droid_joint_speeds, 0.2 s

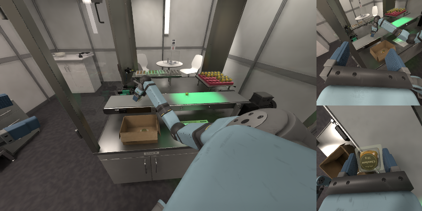R joints 37 24 8 81 29 -95 155, 721 -515 897, 48 13 -87, 28 -96 1, 63. L joints 47 22 -36 119 71 -49 149, 539 6 1149, 30 -95 -7, -88 -25 -41, 94. Torso joints 230. Camera 125 -67 1318, 53 -63 -57, -76 -65 0

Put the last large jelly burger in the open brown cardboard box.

[-0.29, -0.10, -0.10, 0.53, 0.19, -0.31, -0.19, 0.36, -0.01, 0.01, 0.00, 0.01, 0.00, 0.00, 0.00, 0.00, 0.002]
